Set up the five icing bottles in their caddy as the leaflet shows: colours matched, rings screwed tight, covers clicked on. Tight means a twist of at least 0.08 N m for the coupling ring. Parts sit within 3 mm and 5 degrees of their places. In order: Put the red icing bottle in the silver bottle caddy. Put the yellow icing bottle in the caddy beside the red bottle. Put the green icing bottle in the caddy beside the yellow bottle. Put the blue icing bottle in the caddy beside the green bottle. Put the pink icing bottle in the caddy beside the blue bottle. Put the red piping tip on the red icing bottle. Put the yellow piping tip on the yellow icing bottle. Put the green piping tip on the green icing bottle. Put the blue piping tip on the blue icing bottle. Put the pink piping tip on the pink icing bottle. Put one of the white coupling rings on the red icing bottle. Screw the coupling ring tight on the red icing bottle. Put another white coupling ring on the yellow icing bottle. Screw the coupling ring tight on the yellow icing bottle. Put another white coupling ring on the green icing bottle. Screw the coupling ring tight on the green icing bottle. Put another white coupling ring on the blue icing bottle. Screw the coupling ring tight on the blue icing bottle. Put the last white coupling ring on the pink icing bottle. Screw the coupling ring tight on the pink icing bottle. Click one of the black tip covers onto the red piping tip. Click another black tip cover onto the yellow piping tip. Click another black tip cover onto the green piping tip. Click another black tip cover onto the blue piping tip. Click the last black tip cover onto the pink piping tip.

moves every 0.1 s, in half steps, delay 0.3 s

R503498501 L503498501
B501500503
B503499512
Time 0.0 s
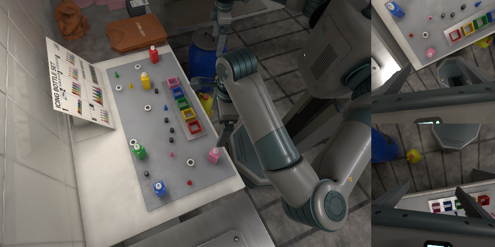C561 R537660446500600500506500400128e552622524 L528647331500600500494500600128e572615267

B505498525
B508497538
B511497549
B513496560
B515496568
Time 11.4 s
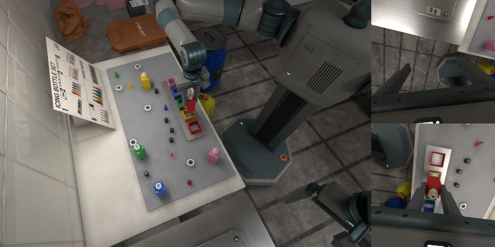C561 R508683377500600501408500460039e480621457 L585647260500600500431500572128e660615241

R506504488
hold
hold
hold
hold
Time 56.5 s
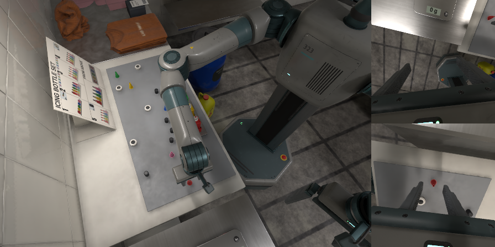C561 R508703299500600500408500462055e491631383 L585647260500600500431500572128e659616241

hold
R500498504
R499498507
hold
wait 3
R500518500500500500484
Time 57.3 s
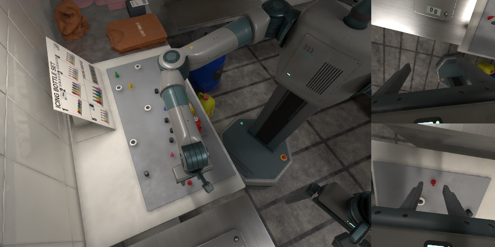C561 R508703300500600500408500462055e491631384 L585647260500600500431500572128e659616241

R499538498
R500554500
R498556501
R499548503
R499536503
R500522504
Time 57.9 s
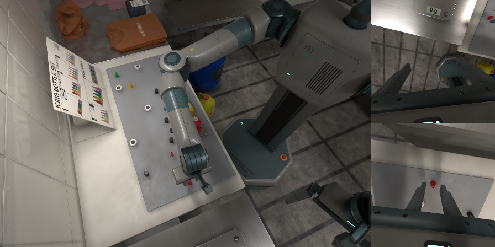C561 R508708299500600500408500462039e492634383 L585647260500600500431500572128e659616241

hold
R501502502
hold
hold
hold
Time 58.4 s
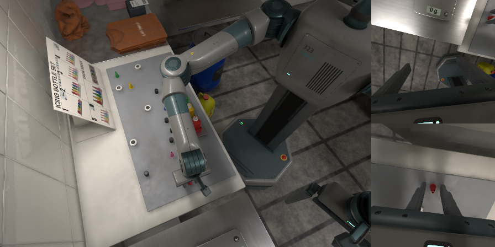C561 R507715300500600500408500462039e493638383 L585647260500600500431500572128e659616241

R499498503500500500473
hold
hold
hold
R502494504
R503476512
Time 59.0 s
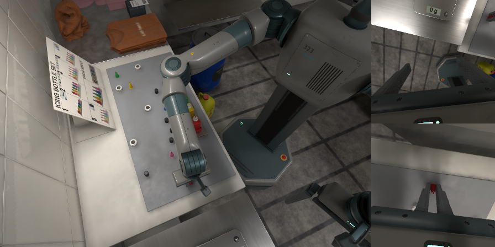C561 R507715299500600500408500462016e493638383 L585647260500600500431500572128e659616241

R505452524
R508426554e470458545
R510408586e459446568
R510402615500500500500
R512402634
R513408644
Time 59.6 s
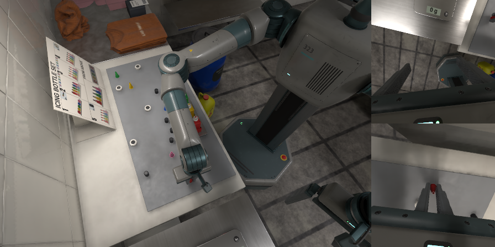C561 R508709302500600500408500462016e490635386 L585648260500600500431500572128e659616241

R515414650
R515420654
R516428656
R517440658
R515456650
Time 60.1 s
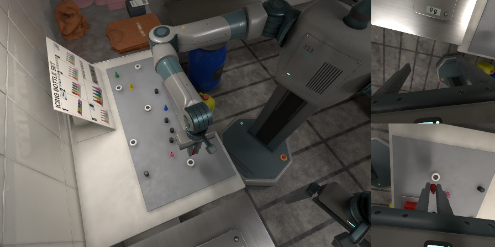C561 R510690328499600498408499462016e481624408 L585647260500600500431500572128e659616241

R512484620
R509508584
R507518548
hold
hold
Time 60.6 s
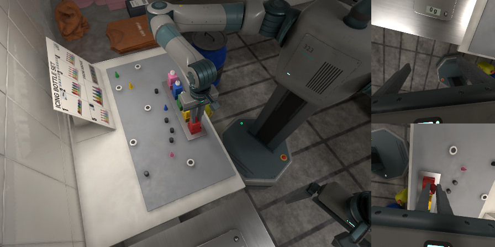C561 R512679357499600498408499462016e477619435 L585647261500600500431500572128e659616241

hold
hold
hold
hold
hold
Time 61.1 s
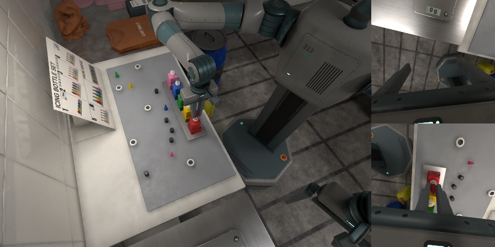C561 R513682363500600500408500462016e478620440 L585647260500600500431500572128e659616241

R502498499
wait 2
R502510499
R502520499
R502528499
R502526499
hold
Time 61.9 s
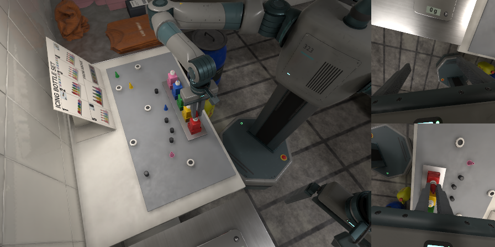C561 R513682363500600500408500462016e478620440 L585647260500600500431500572128e659616241

R501508502
hold
hold
R501500502500500500523
hold
